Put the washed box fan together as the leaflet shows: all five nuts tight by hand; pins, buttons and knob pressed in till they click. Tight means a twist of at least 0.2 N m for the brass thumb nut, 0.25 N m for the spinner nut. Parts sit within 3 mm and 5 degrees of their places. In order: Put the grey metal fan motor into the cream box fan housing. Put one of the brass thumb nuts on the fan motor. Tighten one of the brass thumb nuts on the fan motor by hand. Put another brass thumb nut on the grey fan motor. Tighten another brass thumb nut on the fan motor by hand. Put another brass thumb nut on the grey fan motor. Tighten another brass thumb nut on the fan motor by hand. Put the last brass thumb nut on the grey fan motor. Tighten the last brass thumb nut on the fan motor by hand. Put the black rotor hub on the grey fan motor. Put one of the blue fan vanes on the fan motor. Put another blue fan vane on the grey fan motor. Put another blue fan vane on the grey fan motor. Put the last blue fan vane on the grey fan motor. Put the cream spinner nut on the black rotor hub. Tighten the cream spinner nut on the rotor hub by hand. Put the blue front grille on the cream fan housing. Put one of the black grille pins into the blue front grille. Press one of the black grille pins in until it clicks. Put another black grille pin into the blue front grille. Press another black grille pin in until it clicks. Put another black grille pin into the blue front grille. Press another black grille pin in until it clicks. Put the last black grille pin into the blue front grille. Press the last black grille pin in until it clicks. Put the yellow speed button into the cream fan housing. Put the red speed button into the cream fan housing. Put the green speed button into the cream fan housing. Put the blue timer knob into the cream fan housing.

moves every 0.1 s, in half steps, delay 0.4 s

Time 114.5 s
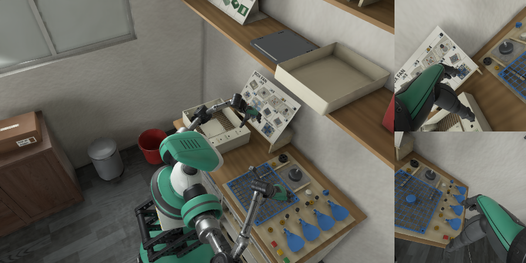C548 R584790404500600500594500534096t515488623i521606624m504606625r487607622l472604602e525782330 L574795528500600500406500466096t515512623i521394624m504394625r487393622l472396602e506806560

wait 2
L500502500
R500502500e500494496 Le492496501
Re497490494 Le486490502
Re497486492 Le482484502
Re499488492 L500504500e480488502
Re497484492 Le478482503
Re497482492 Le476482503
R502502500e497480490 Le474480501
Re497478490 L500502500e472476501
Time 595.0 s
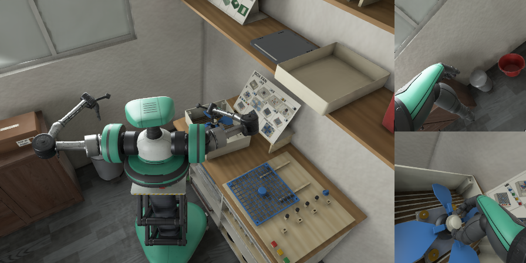C548 R528846587500600500539500592038t515520624i524573625m506574625r490540566l479540559e567767500 L346794552500600499541500409096t515512623i521394624m504394625r487393622l472396602e321749451

R502514500500502500500t501513498i500495500m500494499r500501498l500500499
R500506502t500503501i500497501m500496501r500500501l500500501
R500504500500502500500t500497501i500497501m500496501r500500501
R502502500500510500500i500496500m500501500
R502502500498548500500t500505499i500497499m500497499
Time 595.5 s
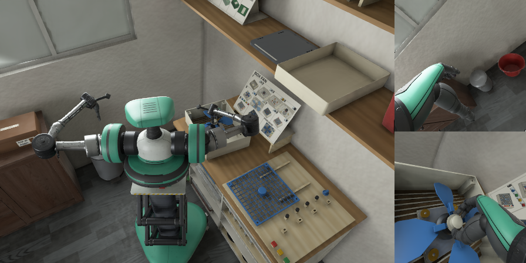C548 R528848587499600500539500592034t515523624i524572625m506572625r490540566l479540559e566767501 L346794552500600499541500409096t515512623i521394624m504394625r487393622l472396602e321749451

R500502500498588500500t501517496i499493498m500492497r500500498l500500498
R498500502498608500500t502527492i498488497m499487496r500500497e447510579
R500500502498612500500t504531489i498485495m499486494r500500497l501500497
R500500502498612500500r500500497e436514572
R500500500498612500500m500486494r500500497l501500498
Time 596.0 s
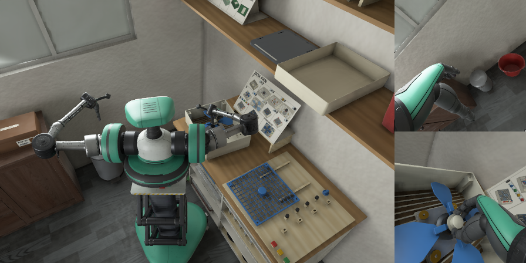C548 R528849587499600500568501574028t514525624i524567625m506568625r490540566l479540559e563769508 L346795552500600499541500409096t515512623i521394624m504394625r487393622l472396602e321749451

R502498500498612498500t506530489i498486496r500500497l500500498
R502498500496604498500t504523493i498489497m500489496e441522545
R502490500498564500500t501508498i499496499m500496499r500500501l500500501
R502482500t499500500i500501500m500501500
R502482500500494500500t500499500i500501500m500501500
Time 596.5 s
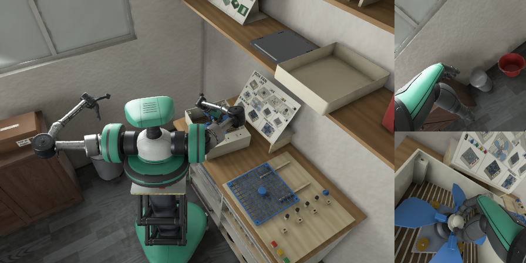C548 R528849587499600500600501490025t513526624i524566625m506567625r490540561l479540556e546774525 L346795552500600499541500409096t515512623i521394624m504394625r487393622l472396602e321749451

R500488500500478500500t500499500i500502500m500502500
R498498500500446500500t500497500i500503500m500503500
R500500500502414498500t501495500i500505500m500505500r500500502l500500502
R500500500502396500500e555474453
R500498498502394500500t502498500r500500502
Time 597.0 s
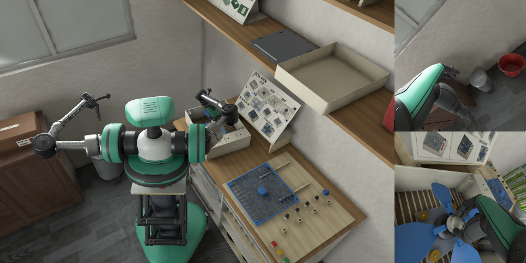C548 R529847587499600500591501458028t513525624i524568625m506568625r490540562l479540556e544774527 L346794552500600499541500409096t515512623i521394624m504394625r487393622l472396602e321749451

R498498498502394500500i500501500m500501500r500500502l500500501
R498500498502394500500
R500498498502394500500l500500501e553488423
R502500498502400500500t500502500i500499500m500499500
R502506498502438502500t500506500i499498500m500498500
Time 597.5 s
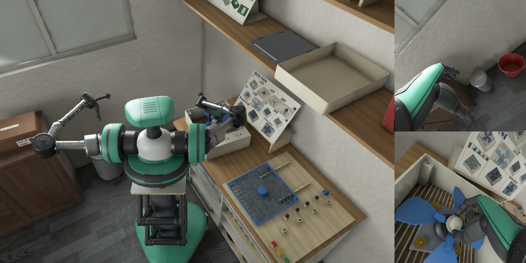C548 R528847587500600499592501539038t515520624i524573625m506573625r490540564l479540558e558769514 L346795552500600499541499409096t515512623i521394624m504394625r487393622l472396602e321749451

R500512500t500501500i500499500
R500514502t500504500i500496500m500496500
R500508502500502500500t500503500m500496500
Ri500496500m500496500
R500500500500510500500t500498500i500496500m500501500
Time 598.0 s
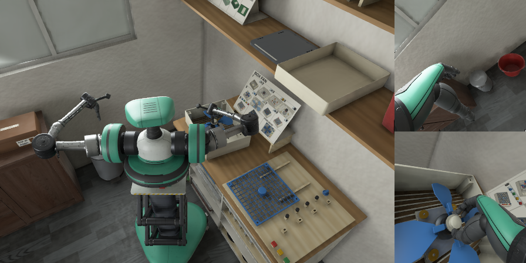C548 R528848587500600500539500592033t515523624i524572625m506572625r490540566l478540559e567768501 L346794552500600499541500409096t515512623i521394624m504394625r487393622l472396602e321749451

R500502500500548500500t500501500i499500500m500499500
R500502500498588502500t501513497i499496499m500494498r500500499l501500499e463504563
R500502500498608500500t502524493i498490497m500489496r500500497l501500497
R500500502498612498500t504530489i498485495m500485494
R500500502498612498500r500500497l500500498e435516574
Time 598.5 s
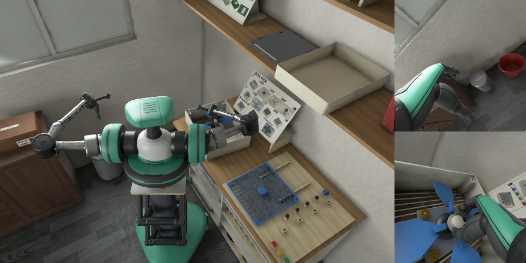C548 R528849587499600500546500589030t515523624i524568625m506570625r490540566l478540559e565769504 L346795552500600499541500409096t515512623i521394624m504394625r487393622l472396602e321749451

R502500502498612500500t505530490i498485496m499486495r500500497l500500498
R502500502498614500500l500500498
R502498500498606500500t505523493i498489497m499489496e441522543
R502490498498564500500t502508498i499497499m501497499r500500501l500500501
R502482498498520500500t500499500i500501500m501501500
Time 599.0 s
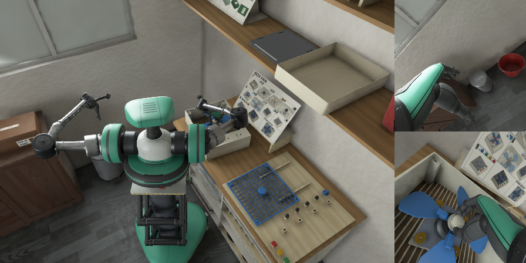C548 R528849587499600500600501501026t513526624i524567625m506567625r491540561l479540556e550772522 L346795552500600499541500409096t515512623i521394624m504394625r487393622l472396602e321749451

R502482500500494500500i500501500m501502500
R500488500500478500500t500499500i500502500m500502500
R498498500500444498500t500495500i500505500m500505500r500500501l500500501
R498500500502412500500t501495500r500500502l500500502
R500500500502398500500t502497500i500503500l500499502e558474451
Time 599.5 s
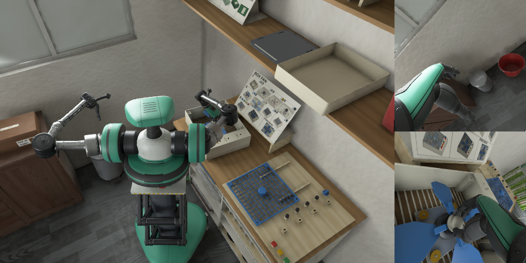C548 R529847587499600500589501454028t513525624i524568625m506568625r491540561l479540556e543774527 L346795552500600499541499409096t515512623i521394624m504394625r487393622l472396602e321749451

R500498498502394500500t502499500r500500502l500500502
R500498498502394500500i500501500
R500500498502394500500r499500502l501500501e558488427
R500500498502394500500
R500500498502400500500t500501500i500498500m500499500r500501501l500500501
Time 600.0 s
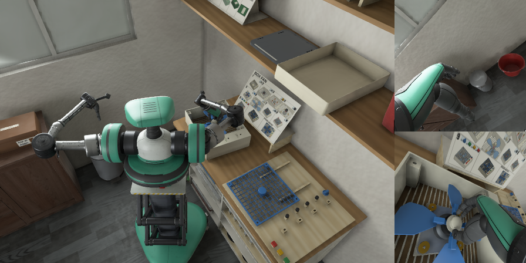C548 R528847588499600500596501530038t514520624i524573625m507573625r491540564l478539558e555770518 L346795552500600499541499409096t515512623i521394624m504394625r487393622l472396602e321749451

R502506498502438500500t501505500m500498500
R502514500t500502500i500499500
R500514500t500504500i500496500m500496500
R500508502500502502500t500503500m500496500
R500502502500504502500t500503500i500496500m500496500
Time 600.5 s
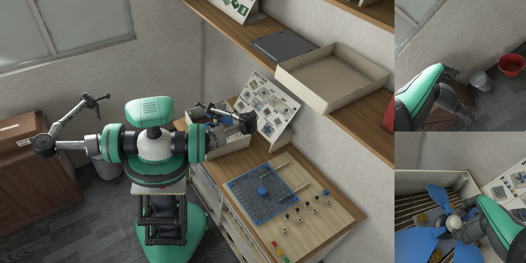C548 R528847587500600500540500592035t515522624i524572625m507572625r490540566l478539560e566768501 L346795552500600499541500409096t515512623i521394624m504394625r487393622l472396602e321749451

R500500500500510500500t500499500i500496500m500501500
R500502500500548500500t501506499i500498500m500498499e482498534
R500502500498588502500t502518495i499493498m499492497r500500498l501500498
R500500502498608500500t503527491i498488496m499487495r500500497e449504579
R500500502498612500500t504530490i498486496m499486495l501500497
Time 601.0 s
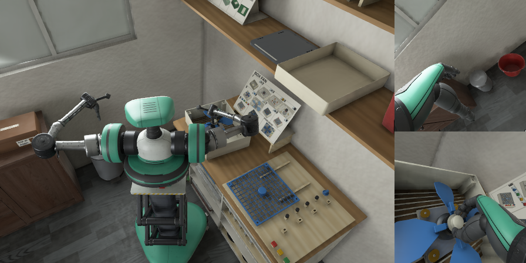C548 R528849587499600500541500591030t515524624i524568625m506569625r490540566l478539560e566769501 L346795552500600499541500409096t515512623i521394624m504394625r487393622l472396602e321749451

R500500502498612498500t504529490i498486496r500500497
R502500500496612500500r500500497l500500498
R502500500496614500500r500500497l500500498e434522554
R502500500496606498500t504522493i498490497m500490497
R502490500498564498500t501508498i499497499m500497499r500500501l500500501
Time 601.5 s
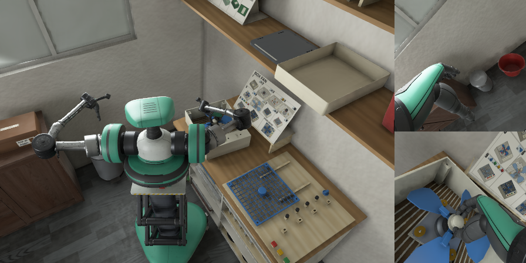C548 R528849587499600500595501531026t514526624i524567625m505567624r490540563l479540557e553771519 L346795552500600499541500409096t515512623i521394624m504394625r487393622l472396602e321749451

R502482498500518500500t500499500i500501500m500501500
R502482498500492500500t500499500i500501500m500501500
R500488498500478500500t500499500i500502500m500502500
R498498500502444500500t500495500i500505500m500505500r500500501l500500501
R500500502502412500500r500500502l500500502e548476464
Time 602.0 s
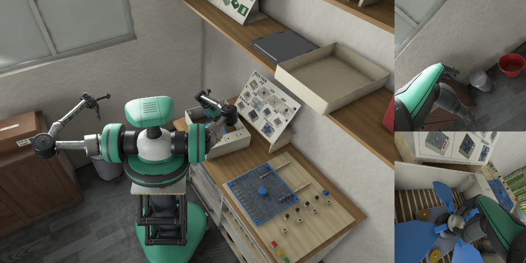C548 R528849587499600499588500453027t514525624i524568625m505568625r491540561l479540556e542775527 L346795552500600499541499409096t515512623i521394624m504394625r487393622l472396602e321749451

R500500500502396500500t501496500i500503500m501503500
R500498498502394500500r500500502l500500502
R500498496502394500500i500501500r500500502e559482434
R498498498502394500500
R498500498502394500500r499500501
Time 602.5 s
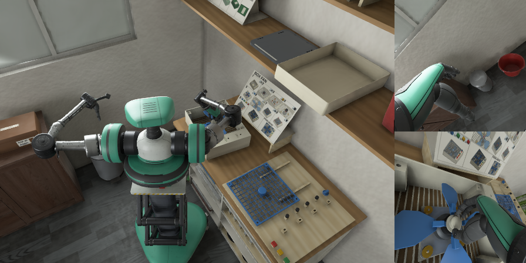C548 R528847588499600500599501510037t514520624i524573625m506573625r491540563l479540558e552771521 L346795552500600499541499409096t515512623i521394624m504394625r487393622l472396602e321749451

R500500500502402500500
R502498500502438500500r500500501
R502498500502476502500
hold
hold
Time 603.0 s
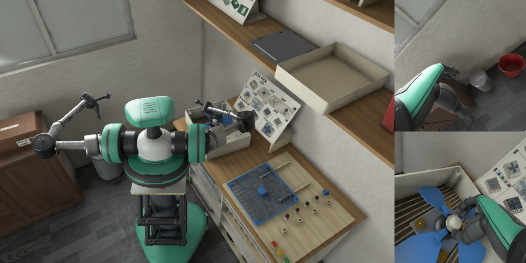C548 R528847587500600499548501588039t515520624i524574625m506573625r490540565l478540559e566768502 L346795552500600499541500409096t515512623i521394624m504394625r487393622l472396602e321749451

R500508500500502500500t500502500i500498500m500499500
R502514500t501505500m500498500r500500499
R500512500500502500500t500501500m500499500r499500500e497496508
R500508500500504500500t500504500i500496500m500496500
hold
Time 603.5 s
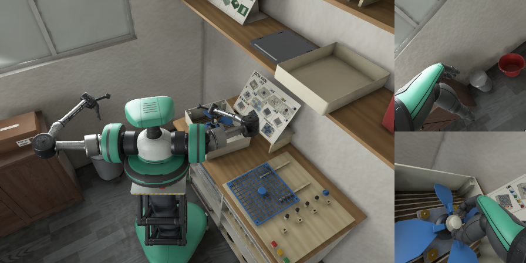C548 R528847587499600500538500592039t515520624i524574625m506573625r490540566l478540559e567768500 L346795552500600499541500409096t515512623i521394624m504394625r487393622l472396602e321749451

R500500500500510500500i500496500m500496500
R500500500498546500500t500499500i500496500m500499500r501500500
R500500502498588502500t501507498i499497499m500497499
R500500502498608500500t502519495i498492498m500492497r500500497l501500498e449510577
R500500500498612498500t503530490i498488496m499487495
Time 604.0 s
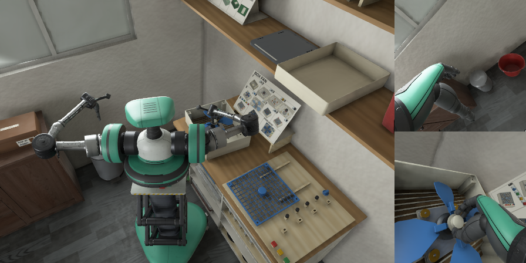C548 R528849587500600500542500591030t515524624i524569625m506569625r489540566l478540559e566768502 L346795552500600499541500409096t515512623i521394624m504394625r487393622l472396602e321749451

R500500500498612498500t504530490i498487496m499487495r500500497l501500497
R502500500498612500500i498486496m499486495r500500497e435520564
R504500500498612500500m500486495r500500497l501500498
R502500500496604500500t503522493i499490497m500490496l500500498
R502490498496564500500t501508498i500497499m500497499r500500501l500500501
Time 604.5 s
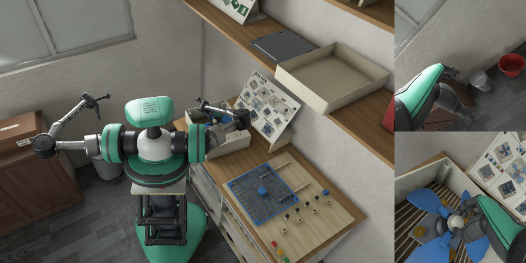C548 R528849587499600500598501521026t514527624i524567625m506568624r490540563l479540557e553772519 L346795552500600499541500409096t515512623i521394624m504394625r487393622l472396602e321749451

R502482498498520500500t500500499i500501500m500501500
R500482498500492500500t500499500i499502500m500502500
R500488498502476500500t500499500i499503500m500503500
R500498500502444500500t500495500i500505500m500505500r500500501l500500501e528480480
R500500502502412500500t500495500r500500502l500500502
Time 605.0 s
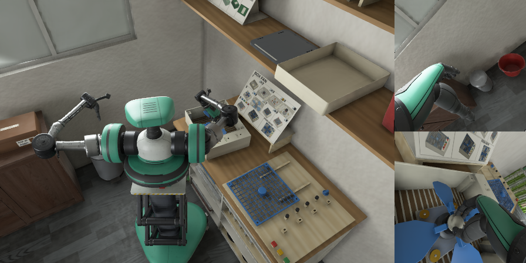C548 R528848587499600499588500453027t515525624i524567625m505568625r490540561l479540556e542776527 L346795552500600499541499409096t515512623i521394624m504394625r487393622l472396602e321749451

R498500500502398500500i500503501m501503501r500500502
R500500498502394500500r500500502l500500502e558482445
R500498498502394500500i500501500
R500498498502394500500r500501501
R500498498502394500500e553490421
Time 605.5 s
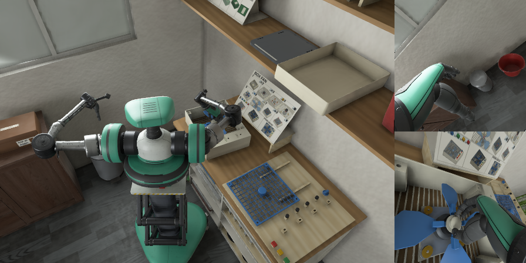C548 R528847587499600500599501510037t515521624i524573625m506573625r490540564l479540558e552771520 L346795552500600499541499409096t515512623i521394624m504394625r487393622l472396602e321749451

R500500498502400500500t500502501i500498500m500498500
R500506498502438500500t501505500m500497499
R500516500502478502500t500501500i500499500m500498500
R500514502t500504500i500496500m500495500
R500508502500502500500i500496500
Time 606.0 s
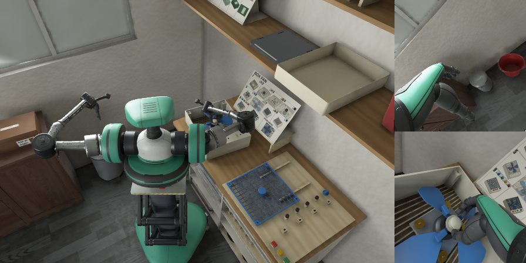C548 R528846587500600499548501588038t515520624i524573625m506574626r490540566l478540559e566768502 L346795552500600499541500409096t515512623i521394624m504394625r487393622l472396602e321749451

R502504500500504500500t500504500i500496500m500495500
R502502500500510500500t500499500i500496500m500500499
R502502500500548500500t501507499i500498500m500497499e482498534
R500502500498588502500t502519495i499493498m499491497r500500498l501500498
R498500502498608500500t503529490i498488496m499487495r500500497
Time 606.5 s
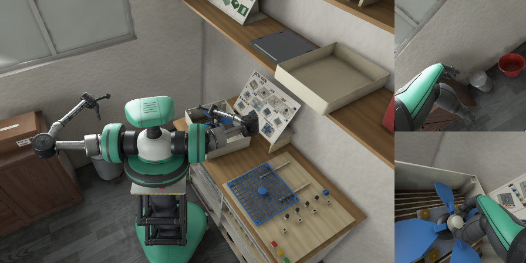C548 R528849587500600500540500592029t515524624i524568625m506569626r490540566l478540559e566769501 L346795552500600499541500409096t515512623i521394624m504394625r487393622l472396602e321749451

R500500502498612500500t504531489i498486495m499486494l501500497e439514580
R500500502498612500500r500500497
R502500502498612498500m500487495r500500497l500500498
R502500500498612498500t506530489i498487496r500500497l500500498e434524556
R502498500498606500500t504523493i498490498m500490497
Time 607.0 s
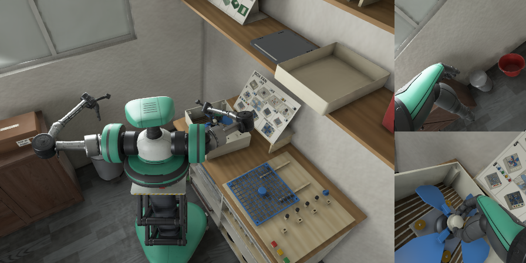C548 R528849587499600500587501550026t514526624i524567625m506567625r490540563l479540557e557771515 L346795552500600499541500409096t515512623i521394624m504394625r487393622l472396602e321749451

R502490500498566500500t501508498i499497499m500497499r500500501l500500501
R502482500498520500500t500499500i500501500m499500500
R502482500500494500500t500499500m500501500
R500486500502478500500t500499500i500502500m500502500
R498498500500444500500t501495500i500505500m500505500r500500501l500500501
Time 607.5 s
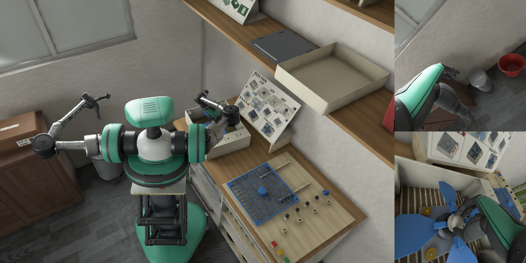C548 R528849587500600500589500454026t513526624i524567625m506567625r491540560l479540555e542776527 L346795552500600499541500409096t515512623i521394624m504394625r487393622l472396602e321749451

R498500500500412500500t501494500i500505500m500505500r500500502l500500502e546476466
R500500498502398500500t501496500m501504500l500499502
R500498498502394500500t501499500i500502500r500500502l500500502
R500498498502394500500r500500502e559480434
R500498498502394500500l500500502
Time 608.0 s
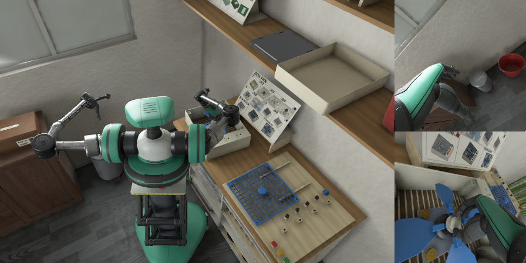C548 R528847588500600499600500491036t514521624i524572625m505572625r491540562l479540557e548773523 L346795552500600499541499409096t515512623i521394624m504394625r487393622l472396602e321749451

R500498498502394500500r499500502
R500500500502402500500t500502500i500498500m500498500
R500508500502438502500t501506500r499500500l501500500
R502516500t500502500i500499500
R500514502t500504500i500496500m500496500
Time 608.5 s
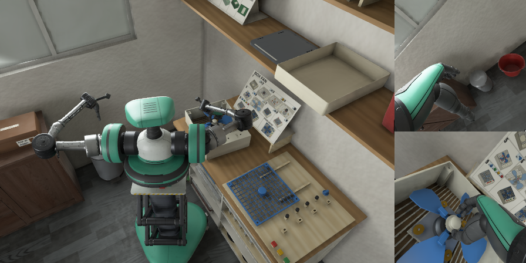C548 R528846587500600499570501572039t515520624i524574625m506574625r491540565l478539559e564768506 L346795552500600499541500409096t515512623i521394624m504394625r487393622l472396602e321749451

R500508502t500503500m500496500r501500500
R500504500500504500500t500504500i500496500m500496500
R502502500500512500500t500499500i500496500m500501500
R502502500500548500500t501504499i499499500m500498499e482498534
R500502502498588502500t502517496i499494499m500492498r500500498l500500498
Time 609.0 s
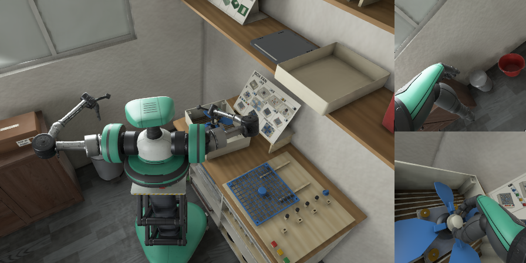C548 R528849587500600500539500592031t515524624i524570625m506570625r490540566l479539560e567769501 L346795552500600499541500409096t515512623i521394624m504394625r487393622l472396602e321749451

R500500502498608500500t503528491i498488497m499487496r500500497
R500500502498612500500t504531489i498486496m499487495l501500497e439514580
R500500502498612500500t505532489i498485496m499486495r500500497
R502500502498612498500t506531489m500486495r500500497l501500498
R502500502496612500500l500500498e434524556
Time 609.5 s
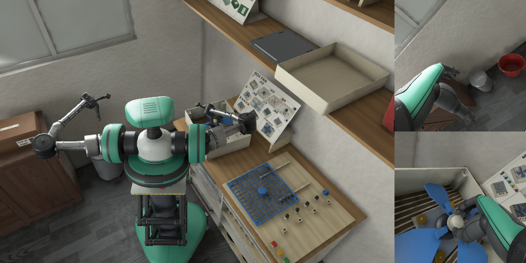C548 R528849587498600500575501566027t514526624i524568625m506568625r491540565l479539559e560770511 L346795552500600499541500409096t515512623i521394624m504394625r487393622l472396602e321749451

R502500500496604500500t505523493i498490497m500490497
R502490500498564500500t502508498i499497499m500497499r500500501l500500501
R502480500t500499500i500501500m500501500
R502482500500494500500i500501500m500501500
R500488498500478500500t500498500i500502500m500502500
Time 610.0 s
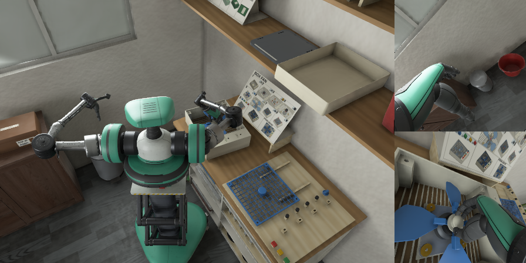C548 R528849587499600500596501471025t512526624i524566625m506567625r491540561l479539555e544776526 L346795552500600499541500409096t515512623i521394624m504394625r487393622l472396602e321749451

R498498500502446500500t501494500i500506500m500507500r500500502l500500501e528482480
R498500502502412500500i500506500m500505500l500500502
R500500500502396500500t502496500r500500502
R500498498502394500500t501499500m501501500r499500502l500500502e559478442
R500498496502394500500t501500500
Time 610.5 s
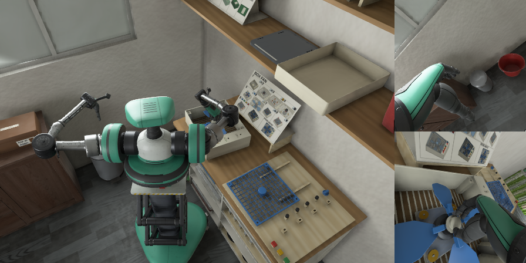C548 R528846587499600500596501472032t513523624i524570625m506571625r491540562l479539556e546774525 L346795552500600499541500409096t515512623i521394624m504394625r487393622l472396602e321749451

R500498498502394500500r500500502
R500500498502394500500
R500498498502400500500e542490428
R500498500502438500500
R500498502502478502500
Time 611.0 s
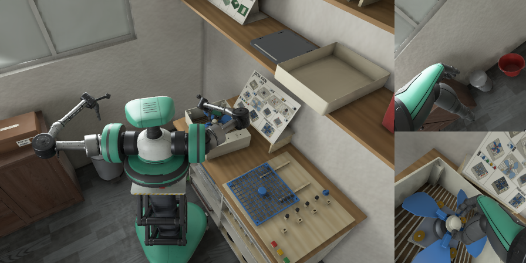C548 R528846587499600499583501556039t514520624i524574625m506574625r490540565l479539559e561769510 L346795552500600499541500409096t515512623i521394624m504394625r487393622l472396602e321749451

R500500500
hold
R500502500t500502500i499498500m500498500
R502510500t501505500i499497500r500501499
R500516500t500502500i500498500r500501500
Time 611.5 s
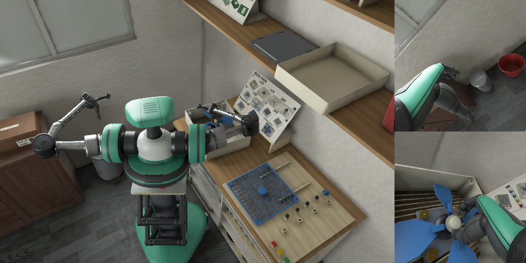C548 R528846587500600500538500592039t515520624i524574625m507574625r491540566l479539559e567768500 L346795552500600499541500409096t515512623i521394624m504394625r487393622l472396602e321749451

R500514502500502500500t500505500i500494500m500494500
R500508502m500490500
R500502500500502500500t500501500i500495500m500495500
R500502500500508500500t500502500i500499500m500499500
R500502500500532500500t501514497i499494498m499495497r499500498l500500499
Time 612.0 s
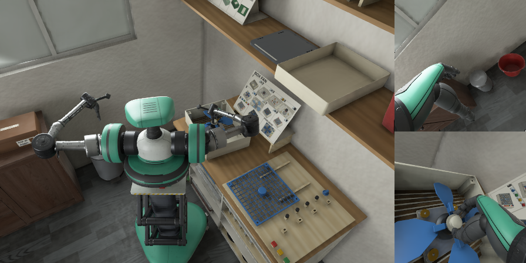C548 R528849587499600500539501592032t515524624i524570625m507571625r491541566l479539559e566769501 L346795552500600499541500409096t515512623i521394624m504394625r487393622l472396602e321749451

R500502500498558500500t503526492i498489496m499489495r499500497l500500497
R500502500498572500500t504531489i498486496m499485494e468502554
R500500500500574500500r500500497l501501497
R502500500500574500500t504530489i498485495m500485494r500500497
R502502502498574500500l501501498
